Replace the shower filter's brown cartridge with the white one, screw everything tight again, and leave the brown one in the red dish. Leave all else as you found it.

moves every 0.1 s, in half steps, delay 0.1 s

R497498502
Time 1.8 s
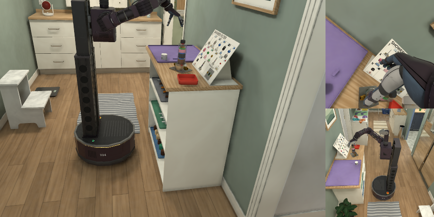C528 R529581723501600500600499508081t513490603i518589604m503589605r489590602l476588586e476546659

B502496501
B507486505
R502500499 B515473510
B521462515
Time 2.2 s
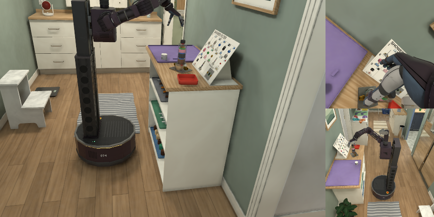C528 R531580720501600499600499509081t513490603i518589604m503589605r489590602l476588586e481546654

B526454518
B528449519
B528449518
B526453517
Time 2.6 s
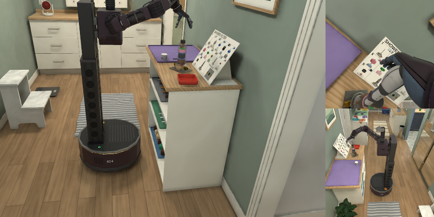C528 R549581705501600500599499515081t513490603i518589604m503589605r489590602l476588586e499546640

B521462515
R493498508 B515473511
B507486505
hold
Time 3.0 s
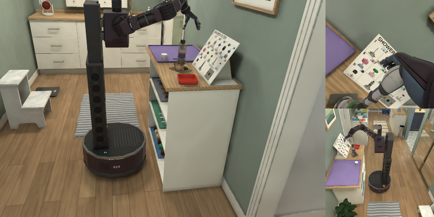C528 R556581700501600500598499518081t513490603i518589604m503589605r489590602l476588586e510546632

hold
hold
hold
hold
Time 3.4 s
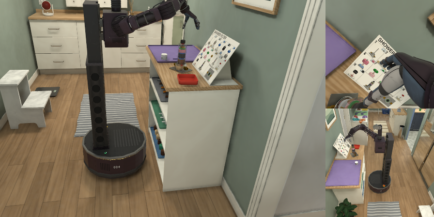C528 R555581701501600500598499518081t513490603i518589604m503589605r489590602l476588586e510546632

hold
hold
hold
hold
